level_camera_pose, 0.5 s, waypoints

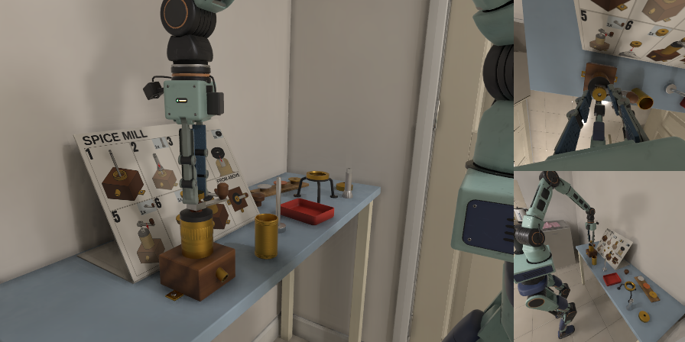R -107 174 601, 0 100 0, 16 0 99, 40. Base. Camera 357, 0 23 97, 100 -1 0
R473544400500600500516500599040 B500500500

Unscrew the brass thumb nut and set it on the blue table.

R473544400500600500515500599023
